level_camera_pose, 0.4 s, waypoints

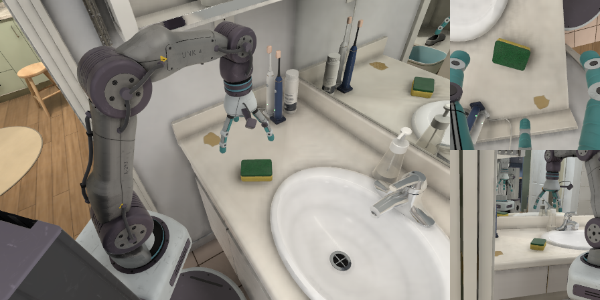R -8 425 490, 0 100 0, -96 0 30, 119, tips 0 -69 123, 59 34 123, -59 34 123. Camera 1446, -9 69 72, 99 12 0
R498606372500600500404500530119t500500500i500500500m500500500

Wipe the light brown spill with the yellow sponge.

R498610373
